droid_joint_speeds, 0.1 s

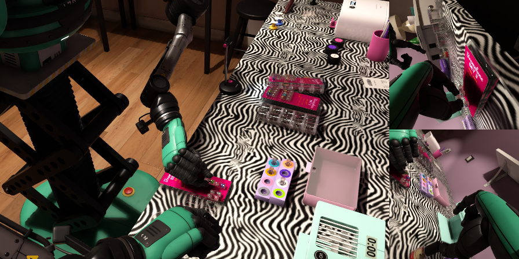R joints -59 116 28 83 26 45 36, 558 -319 115, 48 32 -82, 24 85 47, 40, tips 15 9 125, 15 84 126, 6 43 74, -10 40 66, -22 40 60. L joints 60 21 -93 101 -10 -45 7, 488 -119 37, 84 3 -54, -3 100 0, 0, tips 15 -35 124, 16 -57 125, 6 -43 68, -10 -41 61, -22 -39 55. Torso joints 230. Camera 658 -595 614, -28 70 -66, 93 37 0

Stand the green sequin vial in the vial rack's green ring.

[0.00, 0.00, 0.00, 0.00, 0.00, 0.00, 0.00, 0.59, 0.000, 0.000, 0.000, 0.000, 0.000, 0.000, 0.000, 0.000, 0.000, 0.000, 0.000, 0.000, 0.000, 0.000, 0.000, -0.06, -0.01, 0.15, 0.04, 0.07, -0.11, 0.14, 1.00, 0.000, 0.000, 0.000, 0.000, 0.000, 0.000, 0.000, 0.000, 0.000, 0.000, 0.000, 0.000, 0.000, 0.000, 0.000, 0.000]
